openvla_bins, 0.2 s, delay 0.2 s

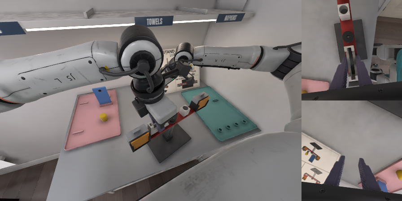R 35 -45 569, -31 44 84, -68 52 -52, 38. L 27 86 354, 17 61 77, 54 60 -59, 21. Base. Head -25 45. Camera 1362, 0 -71 -71

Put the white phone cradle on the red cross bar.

128 128 128 128 128 128 76 128 129 129 128 128 128 23 128 128 128 128 128
